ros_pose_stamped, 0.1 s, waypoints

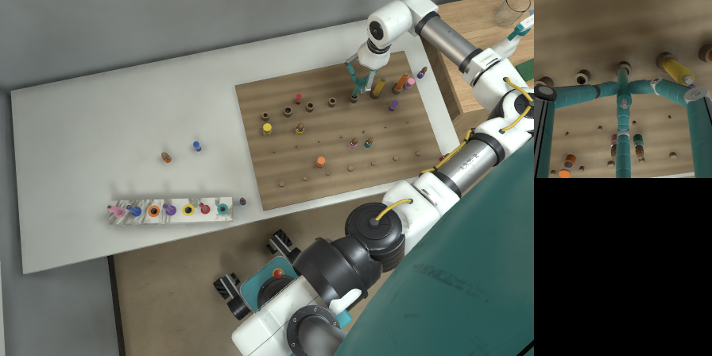R 380 -589 120, 0 0 -100, -92 -40 0, 10, tips 0 -11 198, 10 7 199, -10 6 199. Base. Camera 91 1 1212, 20 -16 -97, -62 -79 0
pose: {position: {x: 0.3796, y: -0.5885, z: 0.1201}, orientation: {x: 0.838, y: -0.546, z: 0.002, w: 0.001}}
gripper: {position: 0.0100}
thumb: {thumb_x: 0.0000, thumb_y: -0.0108, thumb_z: 0.1981}
index: {index_x: 0.0102, index_y: 0.0066, index_z: 0.1988}
middle: {middle_x: -0.0095, middle_y: 0.0060, middle_z: 0.1990}
base: {forward: 0.0000, left: 0.0000, turn_left: 0.000}

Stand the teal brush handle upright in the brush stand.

pose: {position: {x: 0.3803, y: -0.5793, z: 0.1557}, orientation: {x: 0.838, y: -0.546, z: 0.001, w: 0.001}}
gripper: {position: 0.0154}
thumb: {thumb_x: 0.0000, thumb_y: 0.0080, thumb_z: 0.1911}
index: {index_x: -0.0146, index_y: -0.0090, index_z: 0.1867}
middle: {middle_x: 0.0153, middle_y: -0.0090, middle_z: 0.1870}
base: {forward: 0.0000, left: 0.0002, turn_left: 0.000}
